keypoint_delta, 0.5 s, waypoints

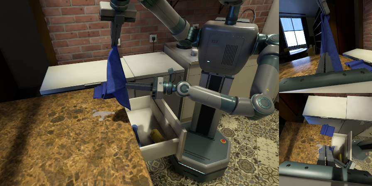R -113 216 732, -23 90 37, 95 12 31, 4. L -58 409 695, -99 -2 12, 12 0 99, 2. Camera 859, -1 55 84, 100 1 0

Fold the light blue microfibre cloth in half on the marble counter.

R470493493482502468467501477 L504453509499544475503545483
